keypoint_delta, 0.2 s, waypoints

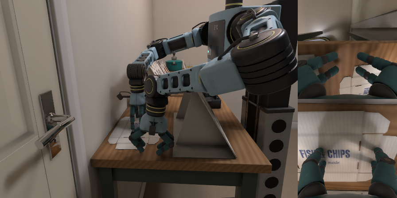R -58 346 891, 0 100 -1, 10 1 100, 112, tips 19 -65 131, 19 70 129, -19 70 129, -19 -65 131. L -10 350 620, -16 99 2, -98 -16 10, 37, tips 19 27 111, 19 -27 111, -19 -27 111, -19 27 111. Base. Camera 359, -1 27 96, 100 4 0

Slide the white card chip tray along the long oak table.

R493510461501503504501499504t500498499i500495502m500495502r500498499 L498500499497500501505501500t500500500i500500500m500500500r500500500 B500500500
